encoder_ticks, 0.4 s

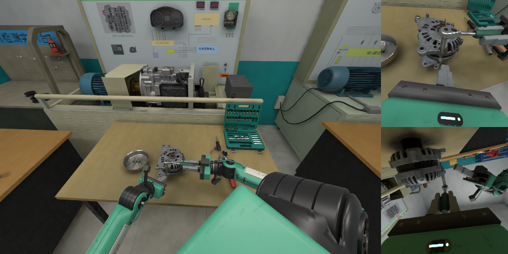R joints -30 45 6 113 -37 28 76, 466 -341 149, 77 64 -5, -64 77 1, 21. L joints 29 2 -61 93 -150 49 -4, 507 -234 97, 32 -75 -57, -92 -39 0, 0. Torso joints 681. Camera 117 -62 735, 59 -52 -62, -67 -75 0
1709,2561,2114,3330,1632,2371,2913,21,2376,2075,1357,3101,342,2604,2004,0,681

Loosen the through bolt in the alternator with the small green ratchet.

1983,2648,1975,3071,1636,2785,2956,0,2375,2077,1357,3103,342,2603,2004,0,682
